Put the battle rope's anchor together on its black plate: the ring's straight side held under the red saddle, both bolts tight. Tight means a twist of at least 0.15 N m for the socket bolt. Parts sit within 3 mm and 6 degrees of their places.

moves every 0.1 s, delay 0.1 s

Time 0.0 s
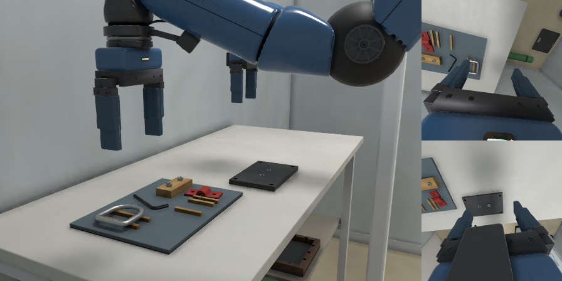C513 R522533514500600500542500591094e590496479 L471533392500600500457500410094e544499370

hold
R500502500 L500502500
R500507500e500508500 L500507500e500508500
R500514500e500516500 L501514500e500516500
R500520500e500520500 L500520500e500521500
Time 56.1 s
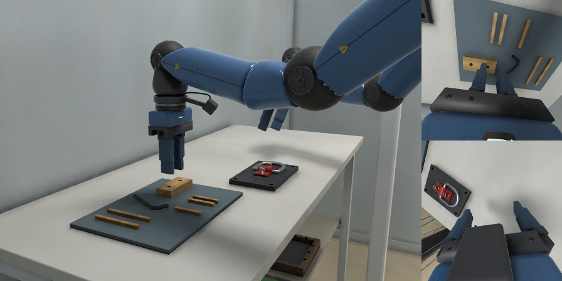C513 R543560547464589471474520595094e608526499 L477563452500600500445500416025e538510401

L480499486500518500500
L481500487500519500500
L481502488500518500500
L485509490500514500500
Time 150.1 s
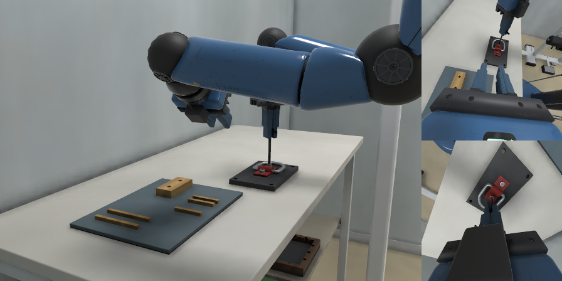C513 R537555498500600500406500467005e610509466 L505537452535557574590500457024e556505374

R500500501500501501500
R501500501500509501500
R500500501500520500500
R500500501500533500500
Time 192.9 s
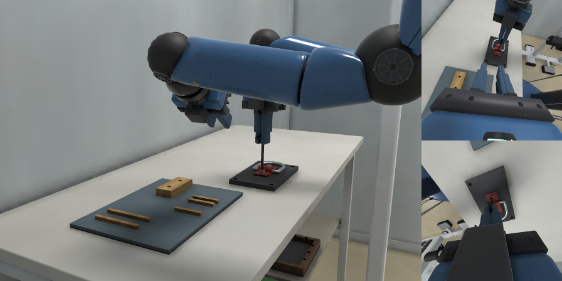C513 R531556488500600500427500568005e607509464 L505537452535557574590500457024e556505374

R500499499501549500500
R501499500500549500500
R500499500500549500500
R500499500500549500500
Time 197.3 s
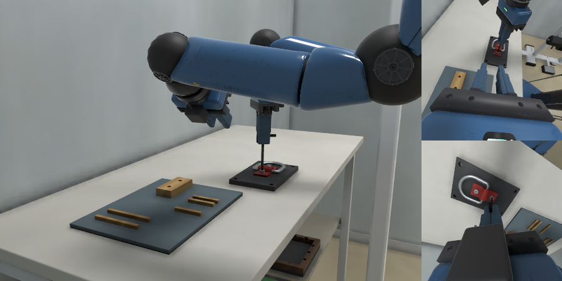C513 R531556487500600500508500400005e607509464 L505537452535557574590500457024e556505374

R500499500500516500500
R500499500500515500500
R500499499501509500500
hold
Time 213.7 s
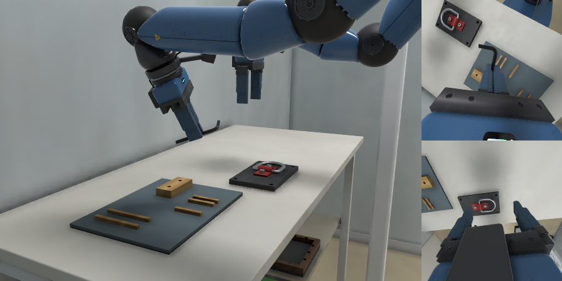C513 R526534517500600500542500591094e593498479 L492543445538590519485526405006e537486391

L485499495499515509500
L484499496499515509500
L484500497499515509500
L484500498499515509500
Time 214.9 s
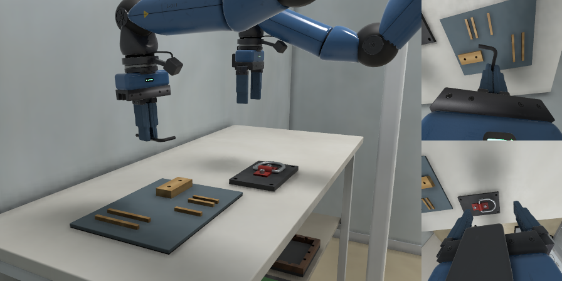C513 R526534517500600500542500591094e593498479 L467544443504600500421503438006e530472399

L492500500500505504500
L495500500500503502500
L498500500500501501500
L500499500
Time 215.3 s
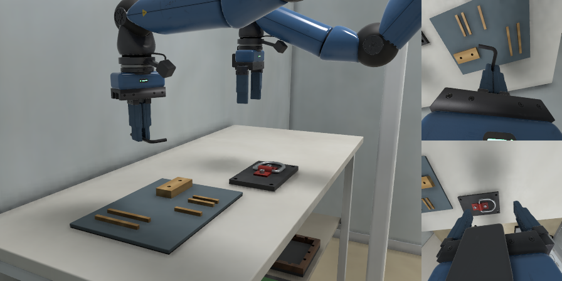C513 R526534517500600500542500591094e593498479 L464544444501600500418500443006e529471399

hold
hold
hold
R501503500e500503500 L500504500e500502500
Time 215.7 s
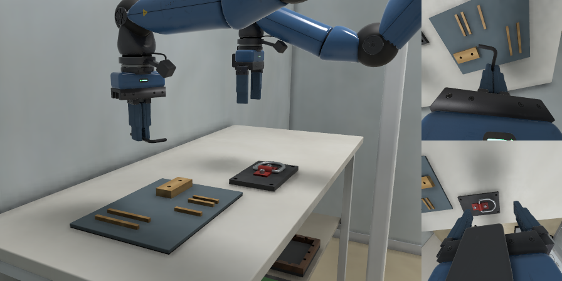C513 R526534517500600500542500591094e593498479 L464544444500600500418500443006e530472399

R500510500e500510500 L500510500e500509500
R500518500e500517500 L500517500e500517500
R500523500e500521500 L500523500e499519501
R500525500e501521499 L500525500e499518501
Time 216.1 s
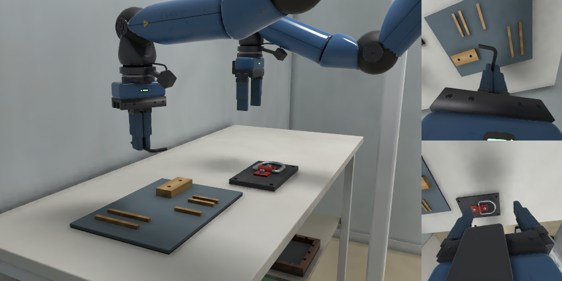C513 R526540517500600500542500591094e593502479 L464550444500600500418500443006e530476399

R500522500e500520500 L500521500e499518501
R500519499e500519500 L500519500e500519500
R501518499e499519500 L500518500e500519500
R501518500e499519500 L500518500e500519500
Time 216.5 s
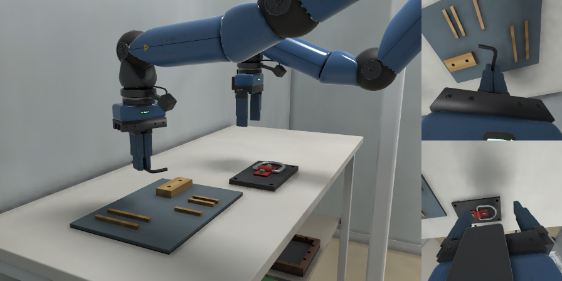C513 R526551517500600500542500591094e593513479 L464561444500600500418500443006e529486400

R500519500e499519500 L500518500e500520500
R500519500e499519500 L500519500e500520500
R500519500e499519500 L500520500e500519500
R500518500e499519500 L500519500e500520500
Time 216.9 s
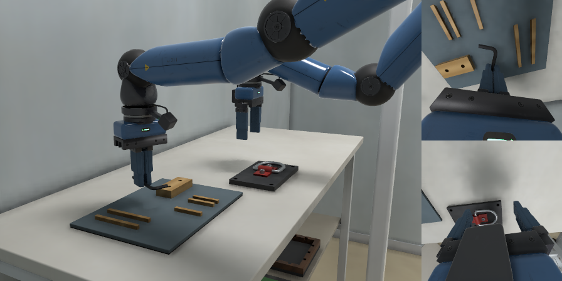C513 R526560517500600500542500591094e593522479 L464570444500600500418500443006e529495400

R500514500e498519501 L500514500e501523499
R500507500 L501507500
L501501499
hold
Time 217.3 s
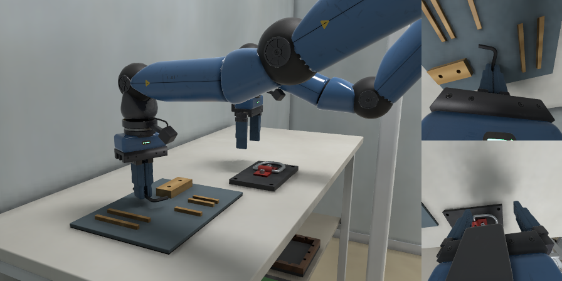C513 R526564517500600500542500591094e593527479 L464574444500600500418500443006e530501399

hold
hold
hold
L500501500
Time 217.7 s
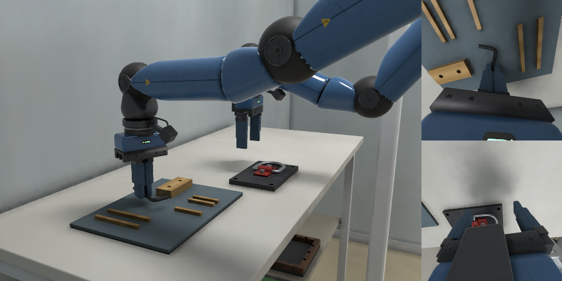C513 R526564517500600500542500591094e593527479 L464574443500600500418500443006e530501399

L501502500
L500503500e500502501
L500504500
L500504500
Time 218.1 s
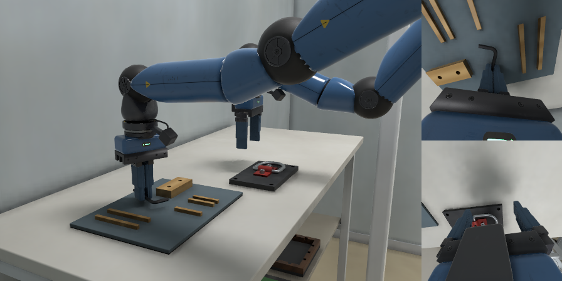C513 R526564517500600500542500591094e593528479 L464575444500600500418500443006e529501399

L500504500
L500505500
L500504500
L501503500
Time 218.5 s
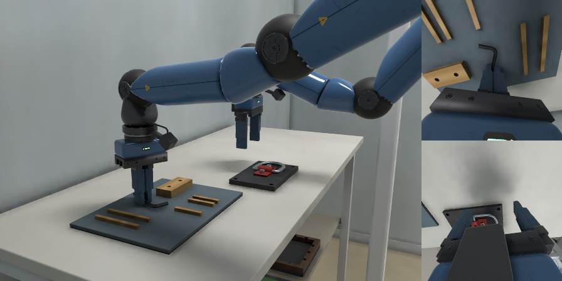C513 R526564517500600500542500591094e593528479 L464577444500600500418500443006e529500400

hold
hold
hold
L500500500500500500518
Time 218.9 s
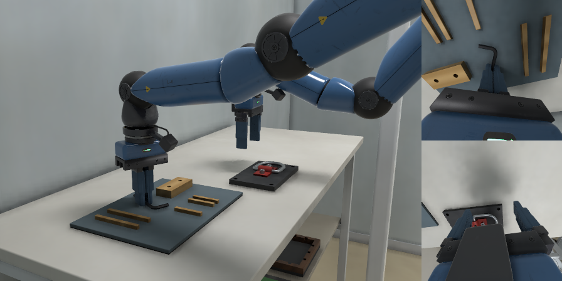C513 R526564517500600500542500591094e593528479 L464578444500600500418500443006e529499400

hold
hold
hold
hold
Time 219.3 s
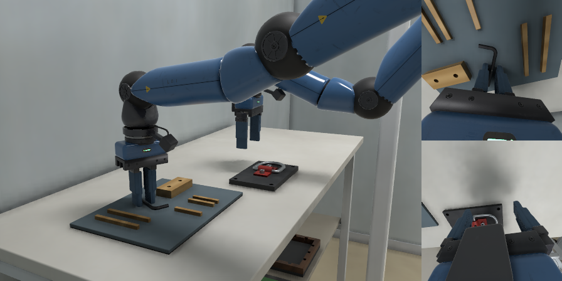C513 R526564517500600500542500591094e593528479 L464578444500600500418500443024e528499400

hold
hold
hold
L501498499
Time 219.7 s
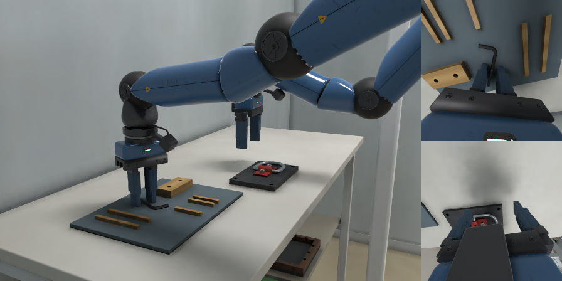C513 R526564517500600500542500591094e593528479 L464578444500600500418500443024e528499400

L501495498
L501493498
L502491499
L502490499
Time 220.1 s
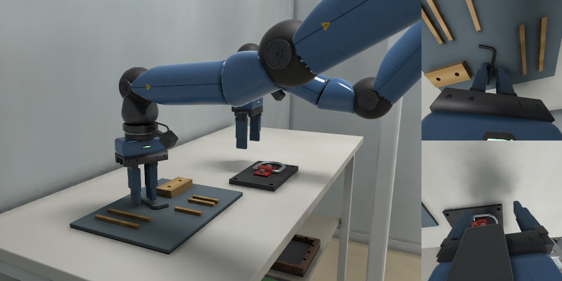C513 R526564517500600500542500591094e593528479 L465575443500600500418500443024e530502399

L502488500500500500526
L501487500
L502488499500500500540
L503489498500500500540
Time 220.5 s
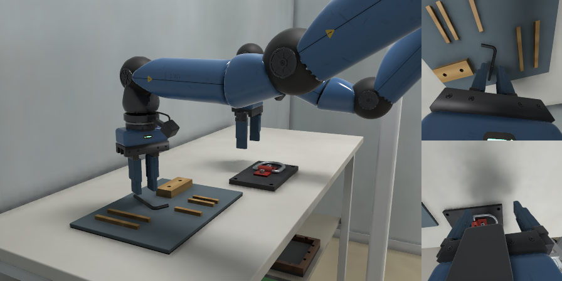C513 R526564517500600500542500591094e593528479 L465570443500600500418500443032e531505398

L503491499500500500540
L501494500500500500540
L500496499
hold
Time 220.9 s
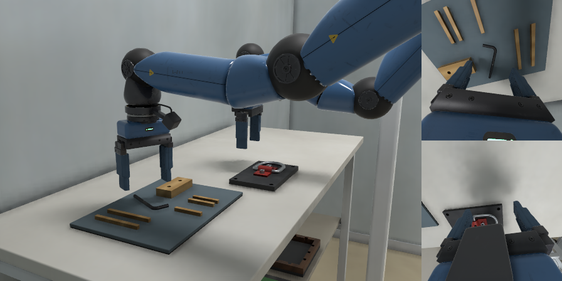C513 R526564517500600500542500591094e593528479 L466567443500600500418500443094e532507397

hold
hold
hold
R501498500 L500497500
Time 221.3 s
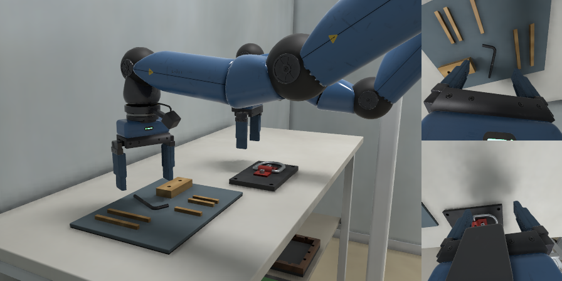C513 R526564517500600500542500591094e593528479 L466567442500600500418500443094e532507397

R501493500e500492500 L500492500e499491501
R500485500e500484500 L501485500e499482501
R500479499e499479500 L501479500e500478501
R501474499e499478500 L501475500e500478501
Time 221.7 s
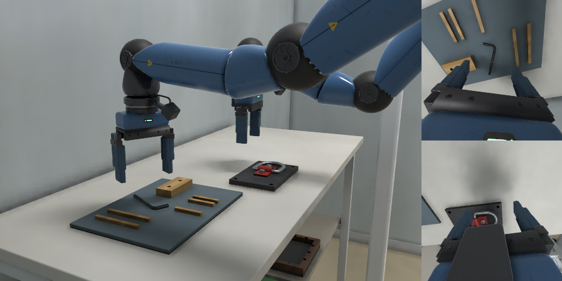C513 R526558517500600500543500591094e593522479 L466560443500600500418500443094e532501397

R501472500e498477501 L501472500e499478501
R500475500e499478501 L500475500e499478501
R500479500e499479500 L500480500e499479500
R500481500e500480500 L500481499e500479500
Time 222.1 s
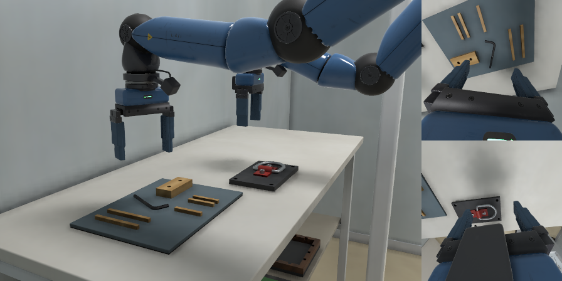C513 R526547517500600500542500591094e593512479 L466549443500600500418500443094e532491398

R500480500e500479500 L500479499e500479500
R500479499e499479500 L501478500e499478501
R501481499e500479500 L501481500e500478501
R501487500e501482499 L501487500e499480501
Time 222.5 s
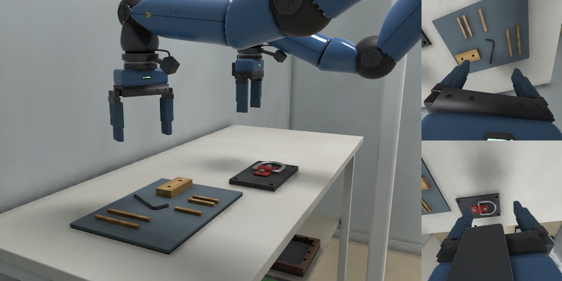C513 R526539517500600500543500591094e593505479 L466541443500600500418500443094e532484397

hold
R500499500 L500499500
hold
hold
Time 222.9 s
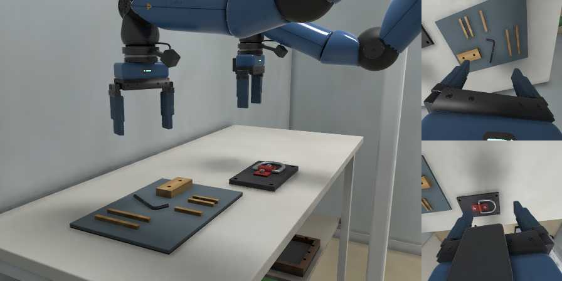C513 R526537517500600500543500591094e593500479 L466539443500600500418500443094e533479397

hold
hold
hold
hold
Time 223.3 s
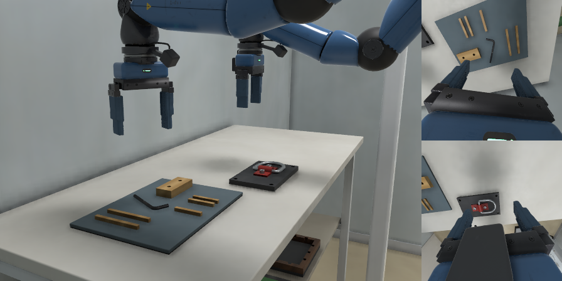C513 R526537517500600500542500591094e593500479 L466539443500600500418500443094e532479397

hold
hold
hold
hold
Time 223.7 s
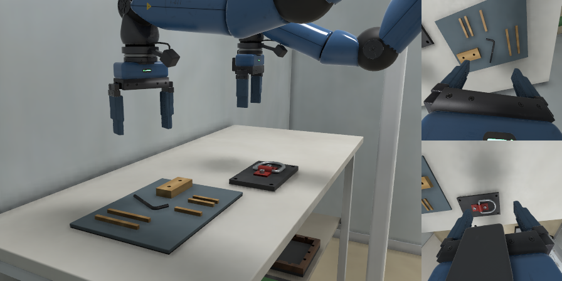C513 R526537517500600500542500591094e593500479 L466539443500600500418500443094e532479397

hold
hold
hold
hold
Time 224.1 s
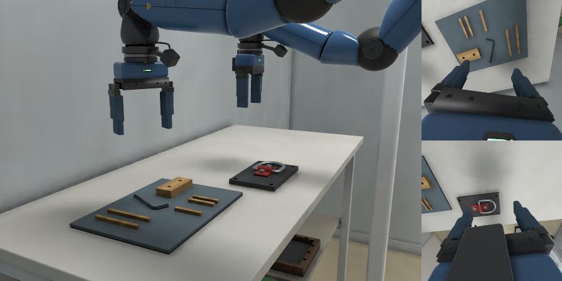C513 R526537517500600500542500591094e593500479 L466539443500600500418500443094e532479397

hold
hold
hold
hold
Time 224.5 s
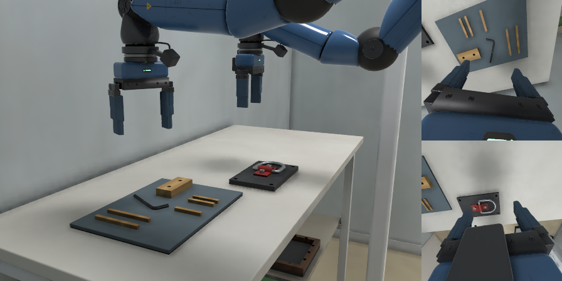C513 R526537517500600500542500591094e593500479 L466539443500600500418500443094e532479397

done
